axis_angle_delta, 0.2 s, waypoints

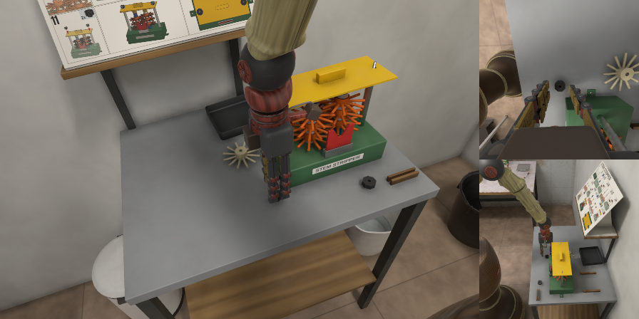R 516 148 58, 0 0 -100, 100 7 0, 44. Base. Camera 125 263 545, 70 -9 -71, -24 -97 -11

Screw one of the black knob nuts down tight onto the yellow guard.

position: 0.0 -0.1 0.0; rotation: 0.42 -0.91 -0.02 0.4
base: 0.0 0.0 0.0
